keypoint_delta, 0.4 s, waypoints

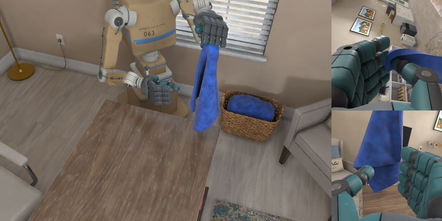R 27 1151 1203, 83 -17 -54, -56 -16 -81, 52, tips 0 -40 180, 43 37 183, 14 37 183, -14 37 183, -43 37 183. L 203 789 1129, 12 9 -99, -35 94 4, 0, tips 0 17 180, 43 -4 183, 14 -4 183, -14 -4 183, -43 -4 183. Camera 2145, 0 73 68, 100 0 0

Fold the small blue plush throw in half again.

R501500501500490503496511493t500500499i500500500m500500500r500500500l500500500 L501501500497498499497498499t500477489i500511495m500511495r500511495l500511495
